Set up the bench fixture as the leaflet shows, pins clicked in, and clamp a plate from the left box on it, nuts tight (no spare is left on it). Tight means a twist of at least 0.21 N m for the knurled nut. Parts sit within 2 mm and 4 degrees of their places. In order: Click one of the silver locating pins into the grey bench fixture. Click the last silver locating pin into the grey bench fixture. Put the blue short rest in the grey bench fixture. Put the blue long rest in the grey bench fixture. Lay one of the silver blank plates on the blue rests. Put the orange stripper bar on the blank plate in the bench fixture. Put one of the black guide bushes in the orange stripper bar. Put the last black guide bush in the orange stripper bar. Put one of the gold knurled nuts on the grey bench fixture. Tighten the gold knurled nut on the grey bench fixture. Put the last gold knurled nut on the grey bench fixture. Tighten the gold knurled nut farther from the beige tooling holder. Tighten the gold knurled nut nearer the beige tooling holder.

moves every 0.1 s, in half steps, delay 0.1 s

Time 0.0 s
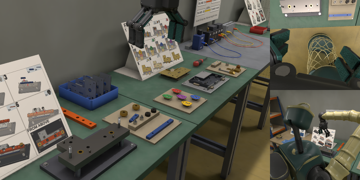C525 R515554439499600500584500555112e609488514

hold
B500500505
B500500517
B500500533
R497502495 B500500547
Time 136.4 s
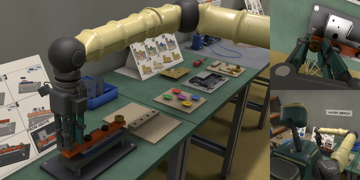C525 R462617421499600499561501579026e545550508

R498504498
R500500500
R500502500
R500506500
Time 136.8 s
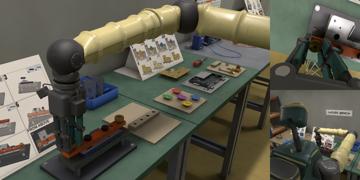C525 R462618421500600499561501579026e545550508

R500506500
R500506500
R500506500
R500506500
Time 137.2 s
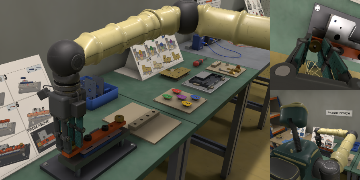C525 R462619421500600499561501579026e545551508

R500508500
R500510500
hold
R500508500
R500508500502500498500
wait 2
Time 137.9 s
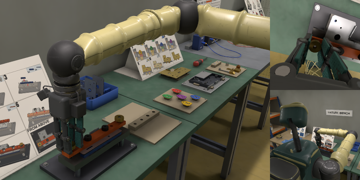C525 R462619421500600500561500579026e544551507

R500500500500500500500
hold
hold
hold
hold
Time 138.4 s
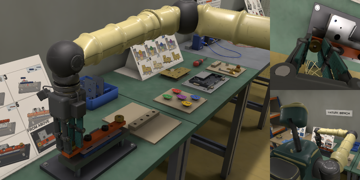C525 R462619421500600500561500579026e544550507

R500500500500542500500
R500500500500584500500
R500500500500598498500e500498500
R500500500500598498500
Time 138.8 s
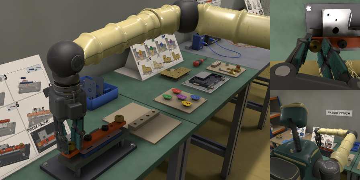C525 R462619421500600500591500541026e545550507

R500500500502600498500
R500500500502600498500e497500496
R500500500500600498500
R500500500500600498500
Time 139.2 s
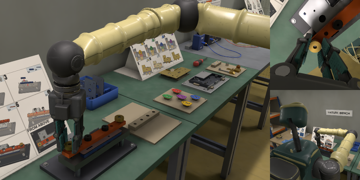C525 R462619421500600500594500467026e545549507

R500500500500600498500
R500500500500600498500
R500500500500592498500e500500500
R500500500500558498500
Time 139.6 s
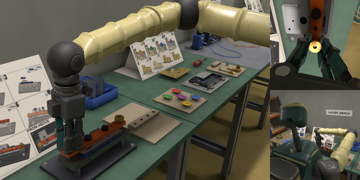C525 R462619421500600500548500412026e544547507

R500500500500520500500
hold
hold
R500500500500500500515
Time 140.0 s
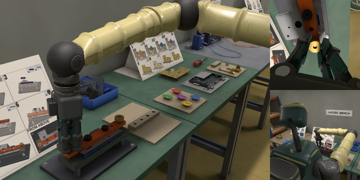C525 R462619421500600500540500408026e544547507

R500500500500500500505
hold
hold
R500500498
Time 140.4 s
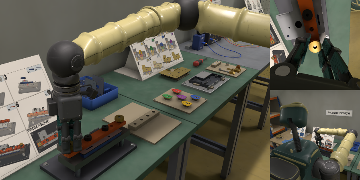C525 R462619421500600500540500408031e544547507

R501500496500496500500
R507500495500492500500
R523500506500490500500
R538500517500490500500
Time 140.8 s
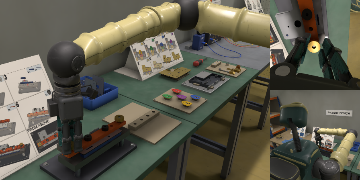C525 R463619421500600500544500410032e545547508

R528500521500492500500
R503498516498490498500
R475500497500490498500
R458502482500492500500
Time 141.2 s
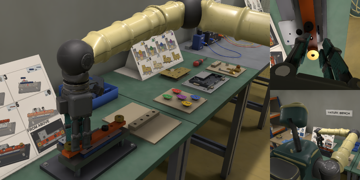C525 R465619423500600499551499414032e547547510

R448500475500492500500
R454500474500490500500
R473500477500490502500
R499500486500492502500
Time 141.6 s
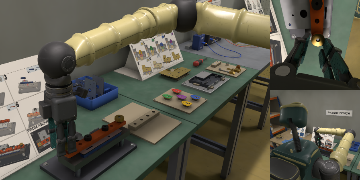C525 R457620418501600499557499418031e541548502

R525500505500492502500
R541498523500490502500
R546498530500490500500
R543498530500492498500e528504539
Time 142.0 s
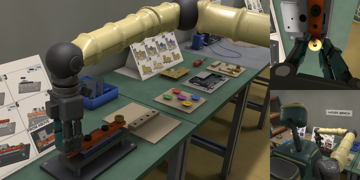C525 R463620422499600500563500422032e545547508

R521498524500492498500
R499500515500490498500
R477500494500490500500
R463502475500490500500
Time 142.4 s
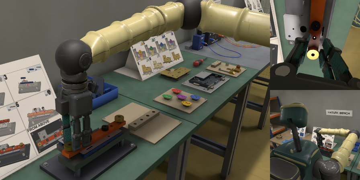C525 R465619424500600499568499427032e547548510

R456500464500492500500
R460500463502492502500
R480500471500492502500
R501500485500490502500
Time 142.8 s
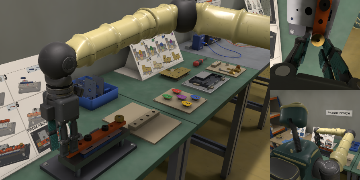C525 R458620417501600499573499432031e541548502

R522500510500490502500
R534498530500490502500
R540498539500492500500
R537498542500492500500
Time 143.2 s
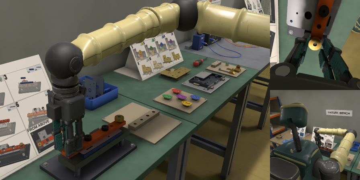C525 R463620422500600500578500437033e545547508

R516500530500490498500e519508527
R496500513500490498500
R478500490500492498500
R469500467500492500500
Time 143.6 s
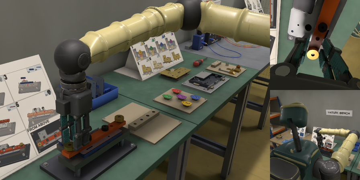C525 R464620425500600499582499443032e547549510

R465500454502492500500
R467500453500492502500
R485500466498490502500
R506498487500490502500
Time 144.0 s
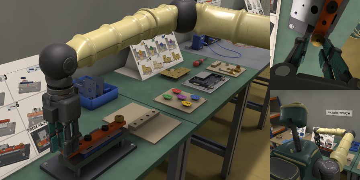C525 R459620416501600499586498450031e541549502

R521498514501492504500
R527498535500492502500
R531500547500490500500
R528500548500490500500
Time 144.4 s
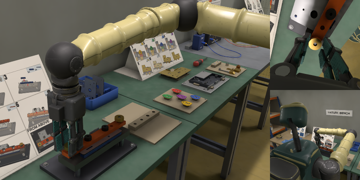C525 R463620422500600500590500456033e545548508

R511500535500492498500
R495500517500492498500
R481500485500490498500e486510482
R476500460502490500500e475510466
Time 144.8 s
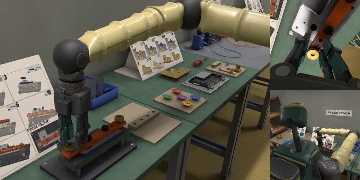C525 R463620425501600499593499463032e547549510

R473502446502492502500
R478500447500492502500
R492500461498492502500
R507500482499492504500
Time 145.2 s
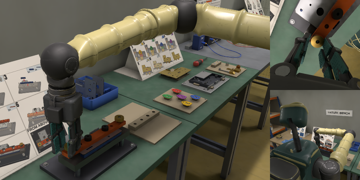C525 R460620416502600500595498470031e541549502

R515500515499492504500
R519498543498492502500
R519498555498492498500
R516500554500492498500
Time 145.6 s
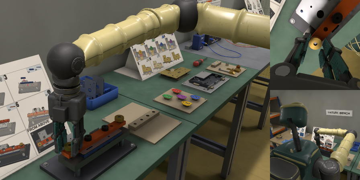C525 R463620422499600499597501477033e546549509

R503500536502492498500
R490500512502490498500
R484500481502490498500
R485500456500492500500
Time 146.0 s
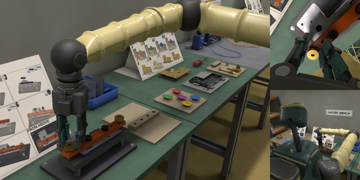C525 R462620426501600500599499484032e546549509

R487500441500492502500
R489500443500492502500
R500500459498492502500
R509500486498492502500
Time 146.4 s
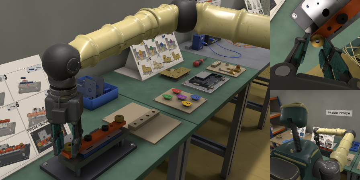C525 R461620415501600500600499491031e542548503

R512500518498490502500e515510524
R509498545498490500500
R507500558500492500500
R505500556500492500500
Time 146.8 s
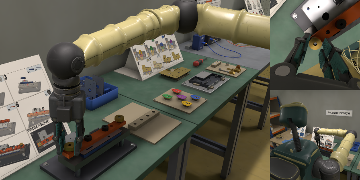C525 R462620422500600500600500498033e545549509

R494500534500492498500
R488500510502492498500
R490500478502490500500
R496502458500490500500
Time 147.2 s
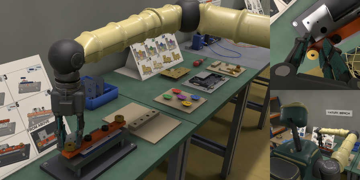C525 R461620425500600500600500505032e546550509

R499504465500492500500
R503504485500492500500
R503502495500494502468
hold
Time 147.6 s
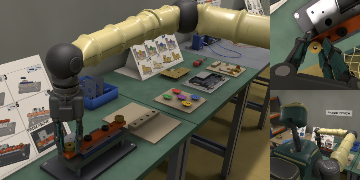C525 R462621421500600500599500511029e544550507

hold
hold
hold
hold
R500498498500542500500
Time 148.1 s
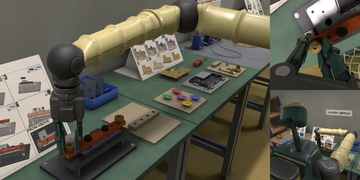C525 R462621421500600500599500511026e544550507

R500498498500584498500
R500498498500598498500e500502500
R500498500500600498500
R500498500500602498500
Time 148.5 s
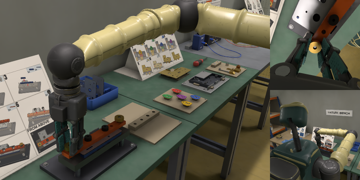C525 R462621421500600500585500447026e544549507

R500498500500602498500
R498498500500602498500
R498498500500600498500e497498496
R498498500500600498500
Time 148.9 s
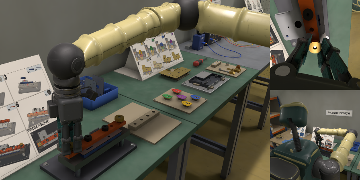C525 R462621421500600500525500403026e544547507

R498498500500600500500
R498498500500600500500e502494502
R498498500500602500500
R498498500500600500500
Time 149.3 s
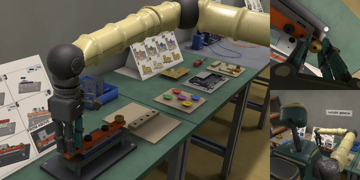C525 R462621421500600500451500413026e544546507

R500498500500600500500e500494500
R500498500500600500500
R500498500500596500500
R500498500500574500500
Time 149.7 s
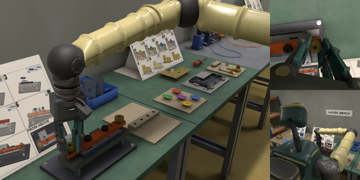C525 R462621421500600500405500468026e544544506

R500498500500548500500
R500498500500536500500
R500498500500534500500
R500498500500534500500e500500500
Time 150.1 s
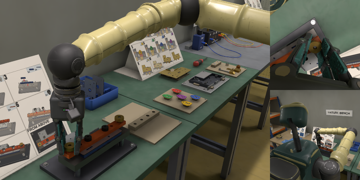C525 R462621421500600500400500499026e544543506

R500498500500532500500
R500498500500522500500
hold
hold
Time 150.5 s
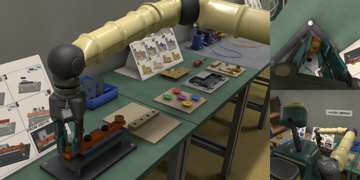C525 R462621421500600500401500514026e544543506

R500498500500500500515
R500498500500500500510
hold
hold
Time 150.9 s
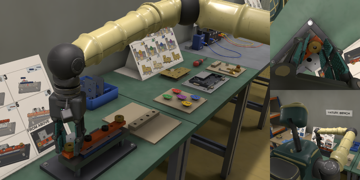C525 R462621421499600500401500514036e544543506

R500500500500494500500
R500500500500458500500
R500500500500420500500
R500500500500404500500e500512502
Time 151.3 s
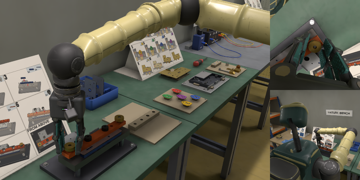C525 R462621421500600500401500483036e544543506

R500500498500400500500
R500500498500400500500
R500500500500402502500
R500500500498400502500e501514504
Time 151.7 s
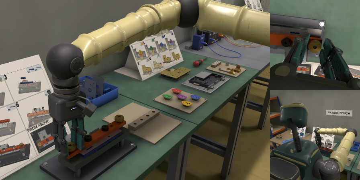C525 R462621421500600500440500420036e544545506

R500498500498400500500
R500500500500400500500
R502500498500406502500
R502500498500442500500
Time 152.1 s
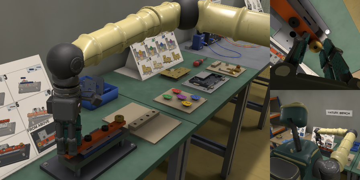C525 R462621421500600500509500400036e544547507

R500500500500480500500
hold
R500500500500500500464
hold
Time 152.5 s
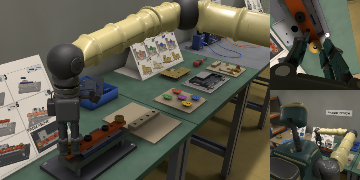C525 R462621421500600500519500402034e544547507

hold
hold
hold
hold
R500498500500542500500e503504504
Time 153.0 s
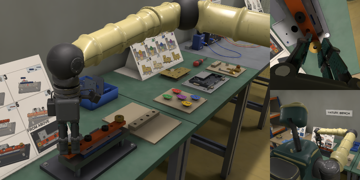C525 R462621421500600500518500402026e544547507

R500498500500584500500
R500498500500602500500
R500498500502598500500
R500498500502574498500e500494498
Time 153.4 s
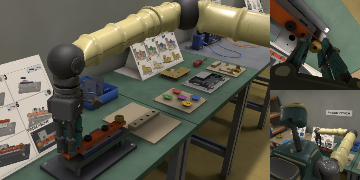C525 R462621421500600499461499408026e544546507

R500498500500548498500
R500498500500538500500
R500498500502536500500
R500498500502534500500
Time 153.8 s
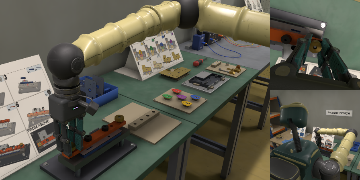C525 R462621421500600499430499428026e544545507

R500498500500534500500
R500498500500536500500
R500498500500536500500e498504498
R500498500500534500500
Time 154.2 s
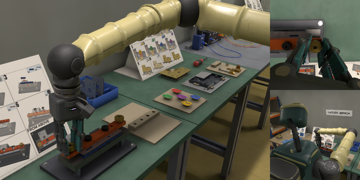C525 R462621421500600499414499448026e544545507

R500498500500534500500
R500498500500536500500
R500498500500536500500
R500498500500536500500
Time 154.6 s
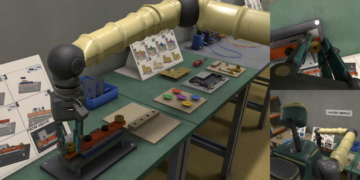C525 R462621421500600499404499471026e544544507

R500498500500536500500
R500498500502534500500
R498498500502534498500
R498498500500536498500
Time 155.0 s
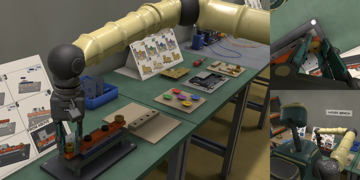C525 R462621421500600500400500496026e544543506

R500498500500534500500
R500496500500522500500
hold
hold
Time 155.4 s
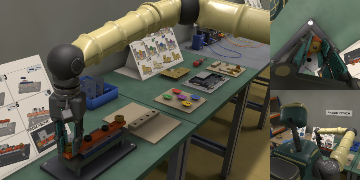C525 R462621421500600500401500514025e544542506

R500496500500542500500e500500500
R500496500500576500500
R500496500500558500500
hold
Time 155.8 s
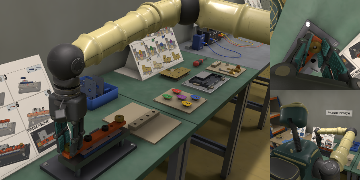C525 R462621421500600500411500545025e544542506

hold
hold
R498496500500502500514
R498496500500502500512
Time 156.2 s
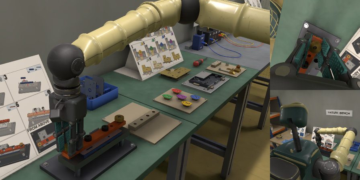C525 R462621421500600500412500548026e544542506

hold
R502500498
R502502498500478500500
R502502500500438500500
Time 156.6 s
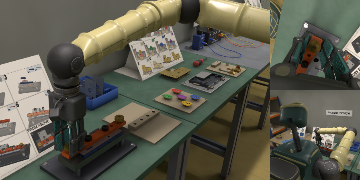C525 R462621421500600500410500543037e544542506

R500500500500412500500e500512502
R500500500500404500500
R500502500500402502500
R500500500500402502500e501514504
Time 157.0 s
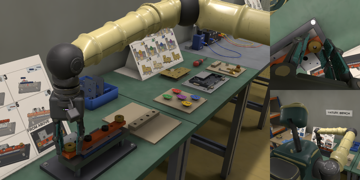C525 R462621421500600500403500474037e544544506

R500500500500402500500
R500502498500402500500
R500502498500402500500
R502500500498402500500
